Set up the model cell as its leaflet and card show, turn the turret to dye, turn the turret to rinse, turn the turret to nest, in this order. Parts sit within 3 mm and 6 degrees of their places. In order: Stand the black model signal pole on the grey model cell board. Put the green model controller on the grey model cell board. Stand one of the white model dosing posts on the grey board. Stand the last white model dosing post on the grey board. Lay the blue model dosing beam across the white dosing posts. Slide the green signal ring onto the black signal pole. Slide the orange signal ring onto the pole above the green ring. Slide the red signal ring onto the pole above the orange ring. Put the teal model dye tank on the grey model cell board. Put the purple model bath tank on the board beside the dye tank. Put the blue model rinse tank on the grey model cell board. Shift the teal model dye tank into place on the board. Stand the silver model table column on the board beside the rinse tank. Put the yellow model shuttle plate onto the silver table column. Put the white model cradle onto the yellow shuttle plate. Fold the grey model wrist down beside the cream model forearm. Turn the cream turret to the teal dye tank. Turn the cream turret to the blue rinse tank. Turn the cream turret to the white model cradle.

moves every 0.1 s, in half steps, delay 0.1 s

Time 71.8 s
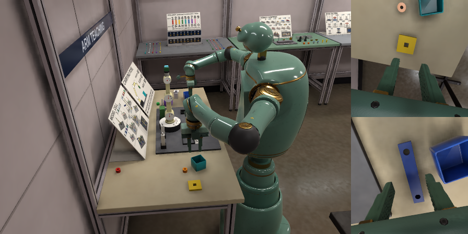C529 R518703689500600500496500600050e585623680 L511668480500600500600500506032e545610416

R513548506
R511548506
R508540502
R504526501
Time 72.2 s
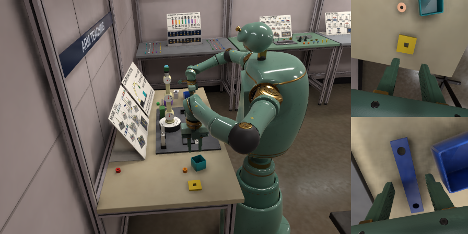C529 R520713690501600500495500600050e585626680 L511668480500600500600500506032e545610416

R502512501
R500504500
hold
hold
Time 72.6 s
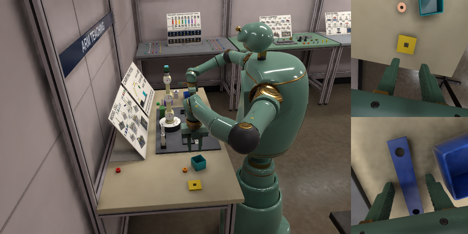C529 R521715690500600500495500600050e584627679 L511668480500600500600500506032e545610416

R500498500500500500467
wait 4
R502500501500500500493
R502500501500500500504
hold
hold
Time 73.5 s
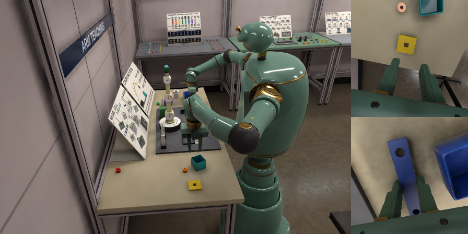C529 R521715690500600500495500600023e584627679 L511668480500600500600500506032e545610416

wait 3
R499492496500502500500
R497482489500508500500
R493472470500522500500
R489468448500538500500
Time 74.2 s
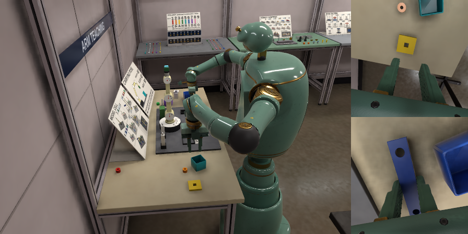C529 R520713688500600500500500600023e584627679 L511668480500600500600500506032e545610416

R483470428500552500500e494488500
R477476413498564499500e482494496
R475478406498568499500e475498494
R477478407498570499500
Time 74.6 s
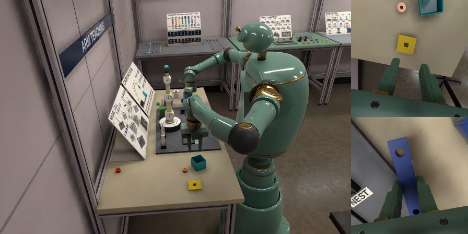C529 R516707672500600500541500591023e583625679 L511668480500600500600500506032e545610416

R478478405498570499500
R477480407498570499500
R477480407499570497500
R477478407499570497500
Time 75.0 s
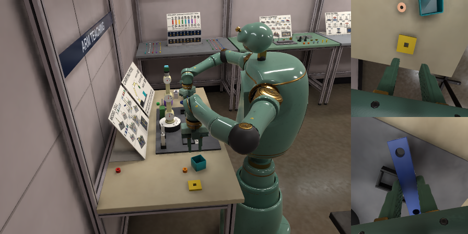C529 R510703651500600500581500558023e576626677 L511668480500600500600500506032e545610416

R478480411498568499500
R479482420498562499500
R485486441500546500500
R491492462500528500500
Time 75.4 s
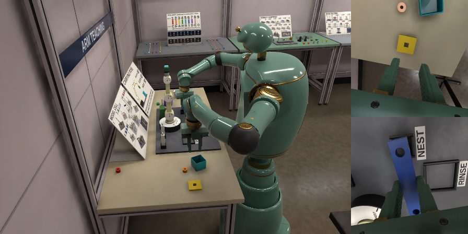C529 R505699633500600500599500514023e566628672 L511668480500600500600500506032e545610416

R497496482
R499498496500504500500
hold
hold
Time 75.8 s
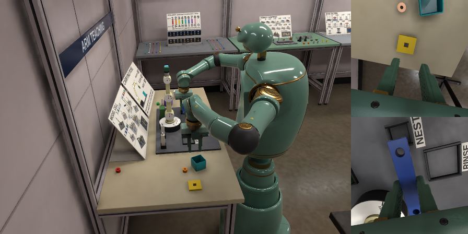C529 R504698630500600500600500505023e562629670 L511668480500600500600500506032e545610416

hold
B496506500
B491513500
B489517499
R504496495 B490516499
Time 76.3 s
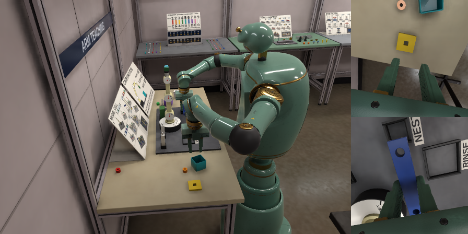C529 R505698627500600500600500505023e564629667 L512668478500600500600500506032e547610413

B494509500
hold
L500498506
hold
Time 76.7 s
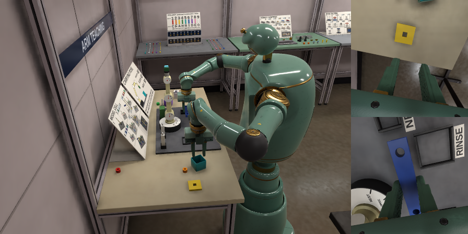C529 R508698622500600501600500505023e566629663 L515668472500600500600500506032e549610409

hold
hold
hold
hold
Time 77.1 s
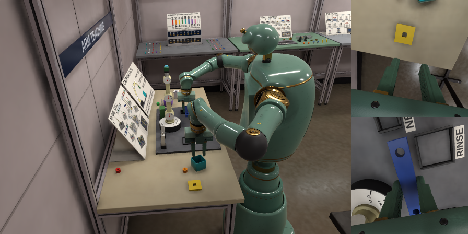C529 R508698622500600500600500505023e566629663 L515668472500600500600500506032e549610409

hold
hold
R507496517
R513492531
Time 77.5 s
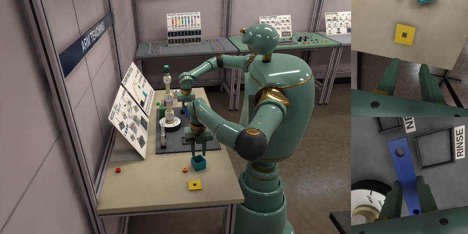C529 R508698622500600500600500505023e566629663 L515668472500600500600500506032e549610409

R517486526
R518482504
R510480455
R499480410
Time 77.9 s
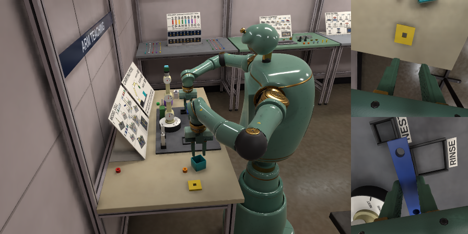C529 R511696626500600500600500505023e570627665 L515668473500600500600500506032e549610409

R493480382
R493480376
R495482375
R495482377
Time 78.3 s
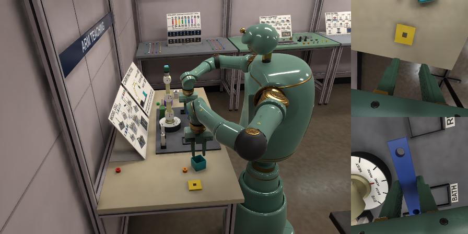C529 R510691603500600501600500505023e557628657 L515668473500600500600500506032e549610409

R490480379
R481480387498500499500
R455480410
R426480437
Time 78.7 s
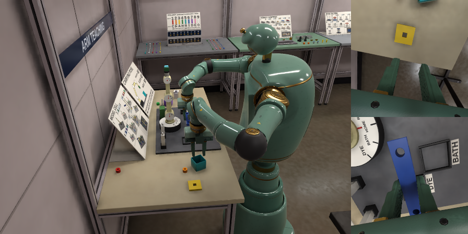C529 R507688577500600501600500504023e542629640 L515668473500600500600500506032e549610409

R399480462
R385480480
R380482489
R385482491
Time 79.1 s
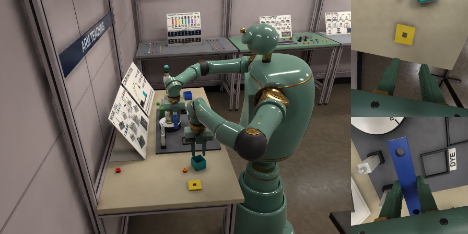C529 R487684567501600500600499504023e533625622 L515668473500600500600500506032e549610409

R414486494
R446492498
R472496502
R490498505499500502500
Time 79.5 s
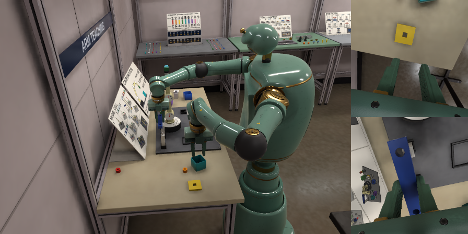C529 R468681565501600500600499504023e528622605 L515668472500600500600500506032e549610409

hold
hold
hold
hold
hold
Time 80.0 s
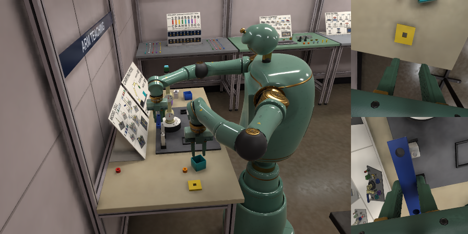C529 R467681566500600500600500504023e528622604 L515668473500600500600500506032e549610409

R501498503
hold
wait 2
R508498494
R516500488500498500500
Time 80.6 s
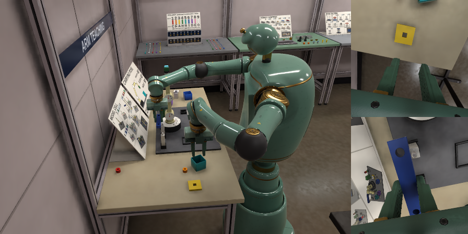C529 R467681566500600500600500504023e528622604 L515668473500600500600500506032e549610409

R523504486
R523508486500498500500
R516518490
R508528494
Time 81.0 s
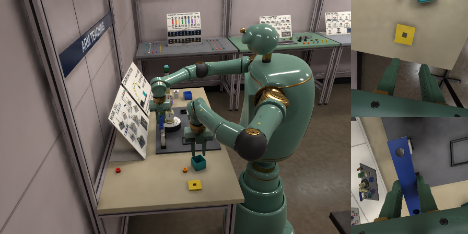C529 R471682563500600500600500506023e529623607 L515668473500600500600500506032e549610409

R503528497
R500522500
R502518501
R502516501
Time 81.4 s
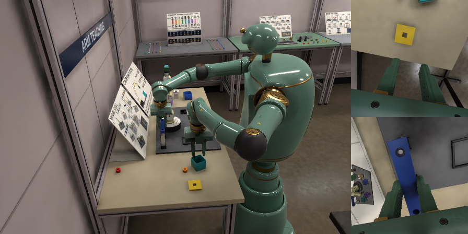C529 R472688562500600500600500506023e529626606 L515668473500600500600500506032e549610409

R500514500
R500512500
R500510500
R502508501
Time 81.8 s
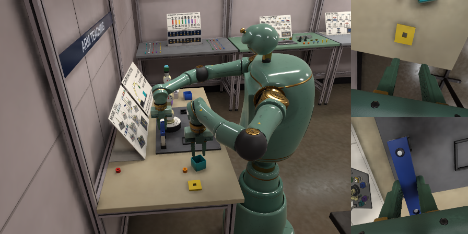C529 R472691562500600500600500506023e529628606 L515668473500600500600500506032e549610409

hold
hold
R501506503
R501504503499500497514
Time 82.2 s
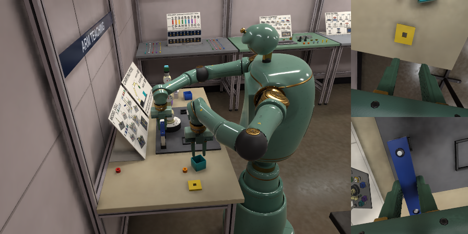C529 R472691562499600500600501506023e529628606 L515668472500600500600500506032e549610409

R501504503499500497513
R501502503500500500500
hold
hold
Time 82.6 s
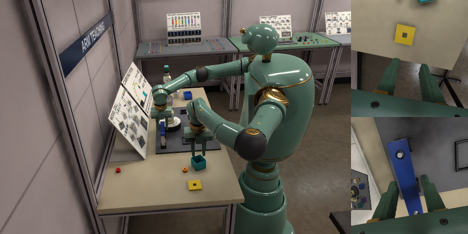C529 R472692562500600500600500506036e529629606 L515668473500600500600500506032e549610409

hold
R500496500
R502486501
R506476500
R522468505
